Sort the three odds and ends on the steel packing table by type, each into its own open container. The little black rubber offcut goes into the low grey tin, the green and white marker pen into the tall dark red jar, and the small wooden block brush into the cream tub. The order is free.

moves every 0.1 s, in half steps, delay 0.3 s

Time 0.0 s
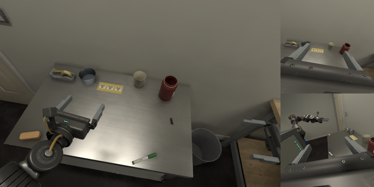C556 R599619292401507514514504599110e703660256 L463617319523529593597500476110e421582199

hold
L497500501
L490504502499498502500
L477512506500496504500e488520501
L461522509499494506500e478538502
L448532514496494507500e472554506
L437546517495494509500e469562511
L433560521492494512500e466572518
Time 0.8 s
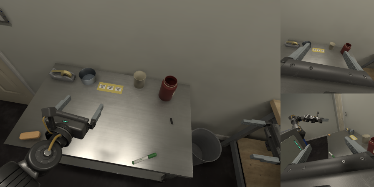C556 R600619292401507514514504599110e703660256 L460619320521530593597502477110e419586199

L434574527488494514500e463582528
L441586530485498517500e465584541
L450596535482502522500e468584553
L462604539478508525500e472582567
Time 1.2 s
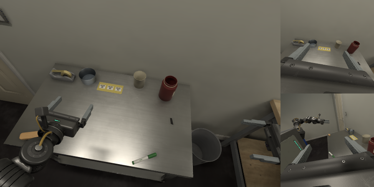C556 R599619292401507514514504599110e703660256 L449627323516534593598507481110e414596201

L477606540475512527500e476580580
L490604542471518530500e482568595
L500594543469524534500e489552600
Re500502500 L507584539470528536500e497536602
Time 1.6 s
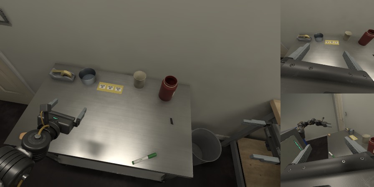C556 R599619292401507514514504599110e703660256 L438649331512548587595520476110e406618215

L511570535471530539500e501522602
L508552531473530540500e507506599
L503538524473532540500e514496595
Re500500500 L498522521475530539500e517484585
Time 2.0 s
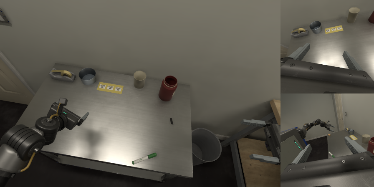C556 R599619292401507514514505599110e703660256 L438666339512565575584533457110e405625230

L493508514476526537500e519476575
L487496511479524536500e520468565
L487492507482520531500e519470555
L487488504485514524500e515474540
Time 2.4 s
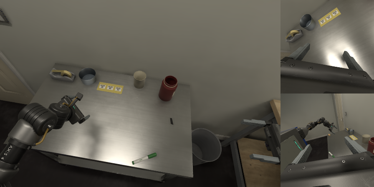C556 R599619292401507514514504599110e703660256 L439675344507580559562543434110e408625248

L487488502488510519500e512476529
L491492500494506512500
L496496500496504507500
hold
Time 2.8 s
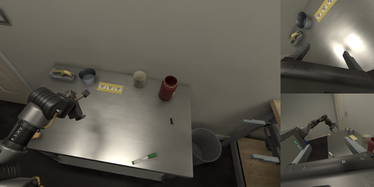C556 R599619292401507514514505599110e703660256 L436673346497587549541546421110e412619259

L500500500500500500500
hold
hold
L479508489494500503468
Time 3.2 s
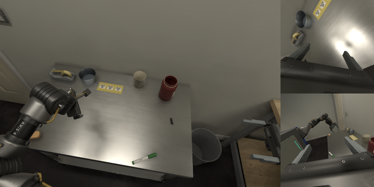C556 R599619292401507514514504599110e703660256 L435672346493589546535545418110e413617262

L454520476486502509500
L423532462481504515500
L402536454478504516500e494502481
L393536449476504517500e493496478
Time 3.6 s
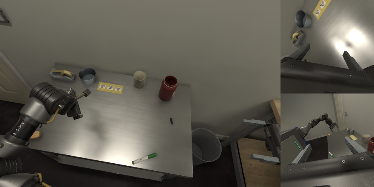C556 R600619292401507514514504599110e703660256 L432673345491590544535544417110e413617261

L393534449476504517500e495496484
L394536447476504517500e498494487
L394536447477504515500
L394540447474506516500
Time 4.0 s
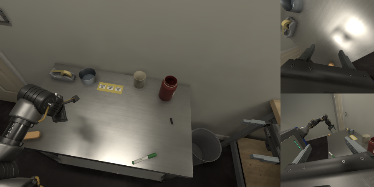C556 R599619292401507514514504599110e703660256 L416679337484593532529535411078e411618258

L396546448471506517500
L405554453468506517500
L417556459468506517500
L447548472473504513500e521490547
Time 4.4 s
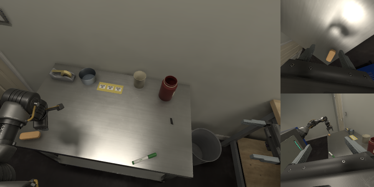C556 R599619292401507514514504599110e703660256 L392688326474595514521520404078e411618257

L470536484481502510500e520488544
L489518494490502506500
hold
hold
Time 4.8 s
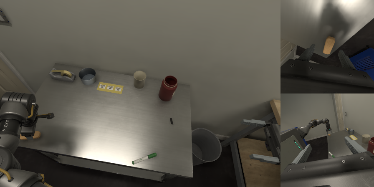C556 R599619292401507514514505599110e703660257 L377698319465594498517504402078e414617264

L500500500
hold
L504512500
L513534498
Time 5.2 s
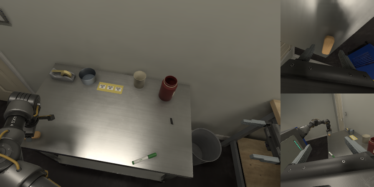C556 R599619292401507514514504599110e703660256 L376700318463593494516500401078e415616267

L514546498e498528504
L508544497e498530504
L503532499e500520504
L500522500e500510500
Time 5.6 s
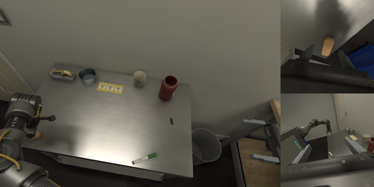C556 R599619292401507514514504599110e703660256 L377703318463593494516500401078e415617268

L502510501
hold
L500500500
L500500500500500500460
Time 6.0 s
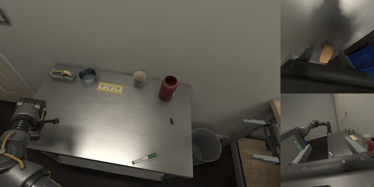C556 R599619292401507514514504599110e703660256 L378711318463593494516500401078e415622268

L501500498500500500460
L501500498500500500460
L500500500500500500460
L500500500500500500460
L500500500500500500460
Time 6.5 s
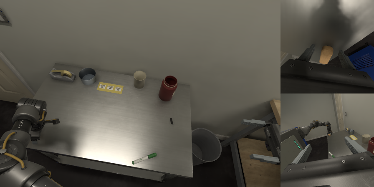C556 R599619292401507514514504599110e703660256 L378711318463593494516500401071e415622268

L500500500500500500490
L500500500500500500490
L500500500500500500490
hold
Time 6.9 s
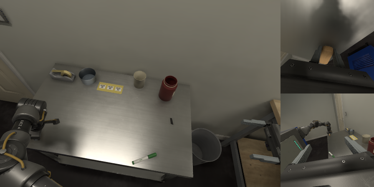C556 R599619292401507514514504599110e703660256 L378711318463593494516500401035e415622268

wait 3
L505480503
L513456509501498498500
L533432524504498497500
L550420537508496497500
L568422551514490494500
L578430558521486490500
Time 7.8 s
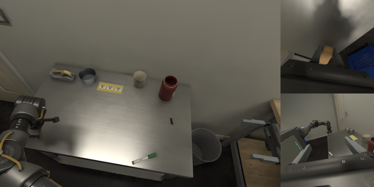C556 R599619292401507514514504599110e703660256 L380706319464593494517501401035e415621268

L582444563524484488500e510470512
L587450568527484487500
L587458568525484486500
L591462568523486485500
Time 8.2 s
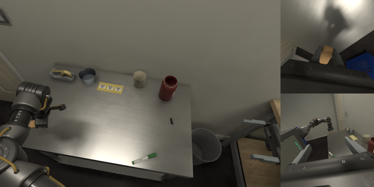C556 R599619292401507514514505599110e703660256 L394691329468595503524511404035e416615269

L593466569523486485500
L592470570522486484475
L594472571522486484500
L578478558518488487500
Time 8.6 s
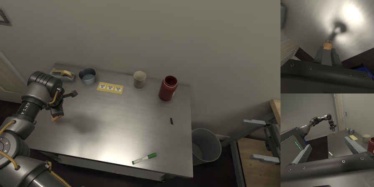C556 R599619292401507514514504599110e703660256 L412682343477596517536524410025e419610273

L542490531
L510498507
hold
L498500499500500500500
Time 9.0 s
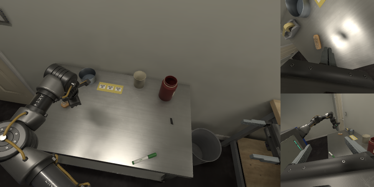C556 R600619292401507514514505599110e703660256 L429677355483595527547532418000e424608279

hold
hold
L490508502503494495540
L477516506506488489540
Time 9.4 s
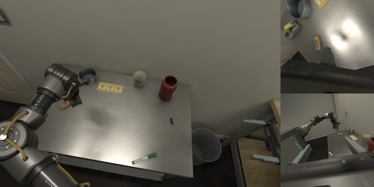C556 R599619292401507514514504599110e703660256 L429677356484595528547532418000e424608279

L459526510507480481540
L449530516509476478540
L440532521510474476540
L440532521510474476540
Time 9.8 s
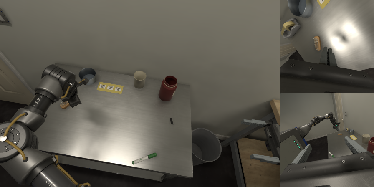C556 R600619292401507514514504599110e703660256 L427679357487595529553531421010e423609279

L440532521508474475539
L442532521508474475500
L444536521508474475500
L449540516507474474500
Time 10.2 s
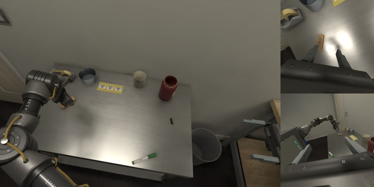C556 R599619292401507514514505599110e703660256 L415686361498594533571525434068e421614277

L457544514505474473500
L468546513504476475500
L480544508502480479500
L488534505501484485500
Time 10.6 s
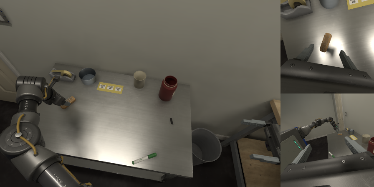C556 R599619292401507514514504599110e703660256 L404694365509592537585512450085e424619282

L495518502502492492500
hold
hold
hold
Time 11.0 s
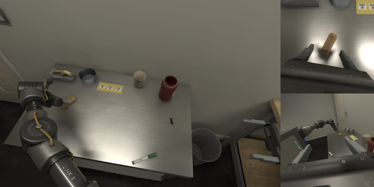C556 R599619292401507514514505599110e703660256 L400702366516590540592500462085e429627289

hold
L504526502500498500500
L505548503
L502554501
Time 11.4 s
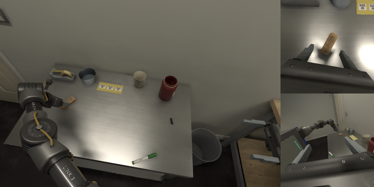C556 R599619292401507514514504599110e703660256 L400702366517590541592500462085e429628289

L500540500
L500526500500500500500
L500514500
L501508498
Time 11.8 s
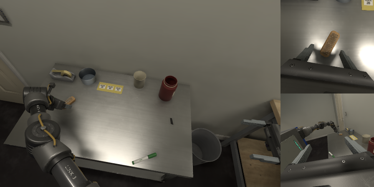C556 R599619292401507514514505599110e703660256 L401710367516590541593500462085e430632289

hold
L500500500
L500498500500500500460
L500498500500500500460
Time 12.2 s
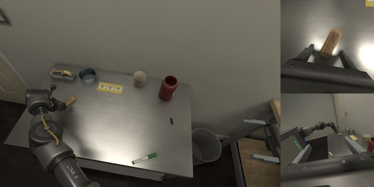C556 R599619292401507514514504599110e703660256 L401713366516590541593500462085e431635290

L500500500500500500460
L500500500500500500460
L500500500500500500460
L500500500500500500460
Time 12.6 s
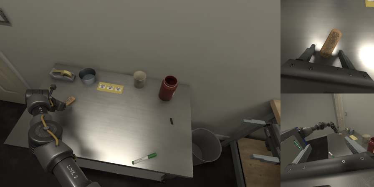C556 R599619292401507514514504599110e703660256 L401713366517590541593500462070e431635290

L500500500500500500460
hold
hold
hold
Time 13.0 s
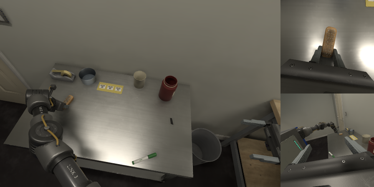C556 R599619292401507514514504599110e703660256 L401713366517590541593500462035e431635290

L500500500500500500540
L500500500500500500540
L500500500500500500540
L500500500500500500535
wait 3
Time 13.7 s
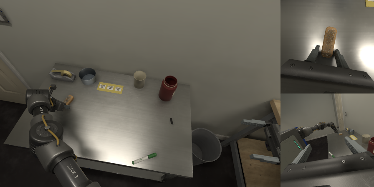C556 R599619292401507514514504599110e703660256 L401713367517590541593500462058e431635290

hold
L500492500
L500482500
L501474498
L501472498
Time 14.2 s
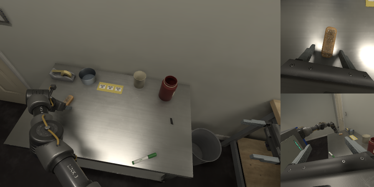C556 R599619292401507514514504599110e703660256 L401713367517590540593500462078e431635290

L500478500
L500490500
hold
hold
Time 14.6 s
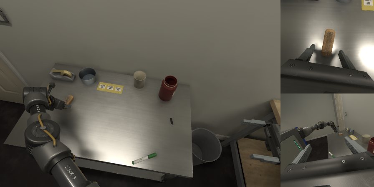C556 R599619292401507514514504599110e703660256 L401708367517590541593500462078e430632289

L501514498
L501526494500498500500
L500528496
L499520497500498500500
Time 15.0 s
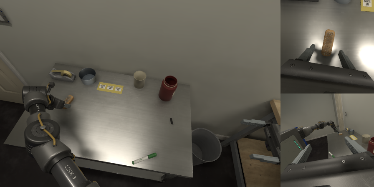C556 R599619292401507514514505599110e703660256 L401708367517590541593500462078e430631290

hold
hold
hold
L500498500500500500460
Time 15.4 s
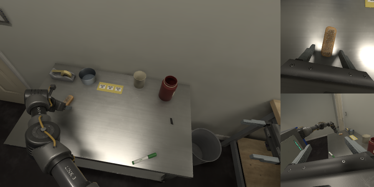C556 R599619292401507514514504599110e703660256 L401713366516590541593500464078e429634289

L500500500500500500460
L500500500500500500460
L500500500500500500460
L500500500500500500460
